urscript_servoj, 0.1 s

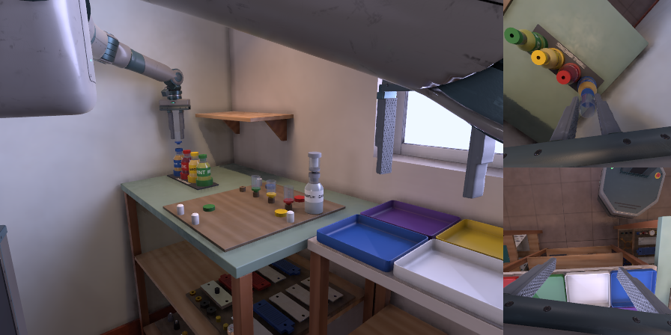R joints 54 51 -46 114 -106 111 -128, 541 -324 252, 0 0 -100, 0 100 0, 128. L joints 93 81 -114 57 102 -73 35, 443 832 189, 0 0 -100, -87 49 0, 32. Torso joints 838. Base. Camera 133 -619 374, 41 88 -23, 90 -43 -3
servoj([0.9367, 0.8840, -0.8085, 1.9922, -1.8431, 1.9364, -2.2356]) # right
rq_move(0) # right
servoj([1.6207, 1.4212, -1.9897, 0.9967, 1.7845, -1.2659, 0.6032]) # left
rq_move(191) # left
set_torso([0.838])
set_base([0.000, 0.000, 0.0000])

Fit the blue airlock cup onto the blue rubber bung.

servoj([1.6149, 1.4182, -1.9905, 0.9936, 1.7891, -1.2601, 0.6017]) # left
rq_move(201) # left
set_base([0.000, 0.000, -0.0003])
